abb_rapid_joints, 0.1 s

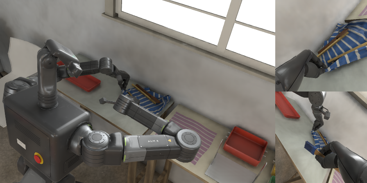R joints 93 50 -83 142 44 -80 71, 420 -101 873, 18 3 -98, 91 37 17, 0, tips 30 49 121, 25 59 127, 6 46 123, -10 43 56, -22 42 51. L joints 76 28 -63 94 43 -75 40, 610 76 821, 5 0 -100, -95 30 -5, 0, tips 14 -39 125, 24 -48 125, 3 -45 125, -10 -42 56, -22 -42 51. Torso joints 179. Base. Camera -319 -608 1757, 65 41 -64, 58 -81 7
T_ROB_R: MoveAbsJ [93.1,49.8,-83.4,142.0,43.7,-80.1,71.1], vmax, fine, tool0;
T_ROB_R: g_MoveTo 0.0;
T_ROB_R: Set_thumb [29.8,48.9,120.6];
T_ROB_R: Set_index [24.8,59.5,127.1];
T_ROB_R: Set_middle [5.8,45.8,122.5];
T_ROB_R: Set_ring [-9.9,43.1,56.1];
T_ROB_R: Set_little [-22.0,42.2,51.2];
T_ROB_L: MoveAbsJ [75.9,28.2,-63.3,94.3,43.5,-75.2,40.2], vmax, fine, tool0;
T_ROB_L: g_MoveTo 0.0;
T_ROB_L: Set_thumb [13.5,-39.0,125.0];
T_ROB_L: Set_index [23.8,-48.0,124.9];
T_ROB_L: Set_middle [2.8,-44.7,124.9];
T_ROB_L: Set_ring [-10.0,-42.2,56.0];
T_ROB_L: Set_little [-21.7,-41.6,51.1];
Set_torso [179.3];
Set_base [0.0,0.0,0.0];

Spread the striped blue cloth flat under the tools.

T_ROB_R: Set_thumb [20.6,77.1,103.5];
T_ROB_R: Set_index [17.6,30.9,113.6];
T_ROB_R: Set_middle [5.2,41.1,119.7];
T_ROB_R: Set_ring [-10.0,43.0,56.8];
T_ROB_R: Set_little [-20.9,41.5,51.3];
T_ROB_L: MoveAbsJ [75.8,29.0,-63.1,95.8,43.7,-75.9,40.5], vmax, fine, tool0;
T_ROB_L: Set_thumb [17.2,-63.2,115.1];
T_ROB_L: Set_index [20.9,-39.1,121.6];
T_ROB_L: Set_middle [5.3,-36.7,120.3];
T_ROB_L: Set_ring [-10.0,-43.1,55.5];
T_ROB_L: Set_little [-21.4,-41.6,51.2];
Set_base [0.0,-0.1,0.0];
